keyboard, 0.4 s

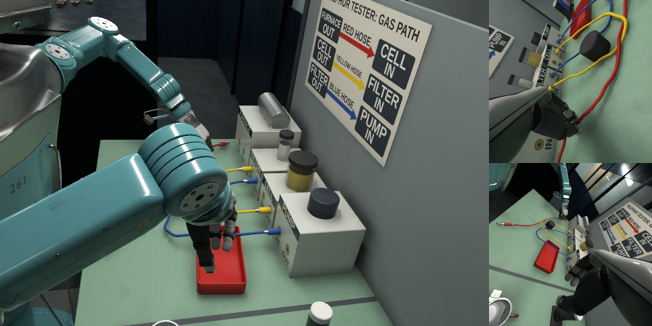R 4 404 426, 15 99 -4, 24 0 97, 30, tips 15 24 124, 21 69 125, 4 69 125. L -61 622 1069, 21 94 27, -79 0 61, 0, tips 15 -39 125, 22 -51 126, 5 -51 125. Base. Camera 656, 6 51 86, 99 -11 0

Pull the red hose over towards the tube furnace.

-
